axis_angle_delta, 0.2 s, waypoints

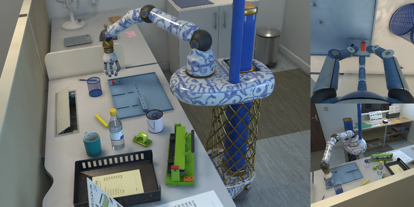R 490 -425 84, -1 2 -100, 88 -47 -2, 23, tips 0 -20 146, 17 10 147, -17 9 147. Base. Camera 595 1566 1106, -15 -83 -54, -97 22 -6

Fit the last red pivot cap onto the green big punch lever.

position: 0.5 -1.8 -1.4; rotation: -0.62 -0.08 -0.78 1.5; thumb: 0.0 0.0 0.0; index: 0.0 0.0 0.0; middle: 0.0 0.0 0.0
